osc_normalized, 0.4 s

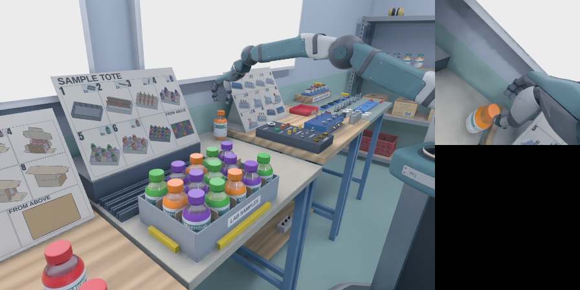R 346 -747 157, 3 -9 -100, 34 -94 10, 51, tips 15 14 125, 21 80 126, 4 80 126. Base. Camera 888 293 412, -42 -83 -37, -90 44 3

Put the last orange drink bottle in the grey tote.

[-0.003, -0.005, -0.087, 0.004, -0.012, -0.007, -0.05, 0.000, 0.000, 0.000, 0.000, 0.000, 0.000, 0.000, 0.000, 0.000, 0.000, 0.000, 0.000]
